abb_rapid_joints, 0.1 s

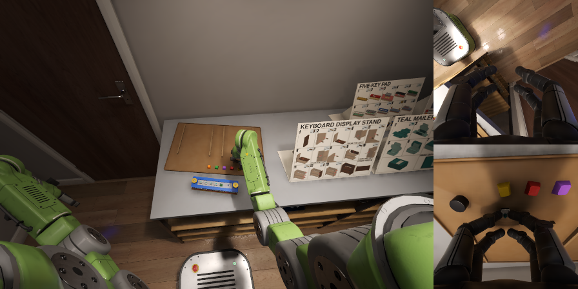R joints -5 7 18 82 140 110 68, 579 -176 26, 29 -6 -96, 18 98 0, 8, tips 18 -13 146, 18 11 146, -18 10 145, -18 -9 145. L joints 50 -10 76 45 123 144 -50, 363 535 139, 0 0 -100, 54 84 0, 31, tips 18 23 147, 18 -23 147, -18 -24 146, -18 23 146. Torso joints 730. Base. Head -6 52. Camera 107 -6 769, 61 -6 -79, -10 -100 0
T_ROB_R: MoveAbsJ [-4.7,7.0,17.9,82.2,139.8,110.4,68.5], vmax, fine, tool0;
T_ROB_R: g_MoveTo 7.9;
T_ROB_R: Set_thumb [18.2,-12.5,146.1];
T_ROB_R: Set_index [18.4,11.4,145.5];
T_ROB_R: Set_middle [-18.4,9.9,145.1];
T_ROB_R: Set_ring [-18.4,-9.3,145.3];
T_ROB_L: MoveAbsJ [50.1,-9.6,75.5,45.3,122.7,144.4,-49.8], vmax, fine, tool0;
T_ROB_L: g_MoveTo 30.8;
T_ROB_L: Set_thumb [18.4,23.4,146.7];
T_ROB_L: Set_index [18.4,-23.4,147.0];
T_ROB_L: Set_middle [-18.4,-23.6,146.4];
T_ROB_L: Set_ring [-18.4,23.0,146.2];
Set_torso [729.6];
Set_base [0.0,0.0,0.0];
Set_head [-5.5,52.1];

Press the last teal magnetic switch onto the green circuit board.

T_ROB_R: MoveAbsJ [-4.7,7.0,17.9,82.3,139.7,110.5,68.4], vmax, fine, tool0;
T_ROB_R: g_MoveTo 0.0;
T_ROB_R: Set_thumb [18.2,-8.4,145.1];
T_ROB_R: Set_index [18.4,6.3,144.4];
T_ROB_R: Set_middle [-18.4,6.3,144.0];
T_ROB_R: Set_ring [-18.4,-7.0,144.3];
T_ROB_L: g_MoveTo 30.9;
T_ROB_L: Set_thumb [19.1,23.4,146.6];
T_ROB_L: Set_index [18.4,-23.3,147.0];
T_ROB_L: Set_middle [-18.4,-23.7,146.3];
T_ROB_L: Set_ring [-18.4,23.3,146.3];
Set_head [-5.6,52.0];
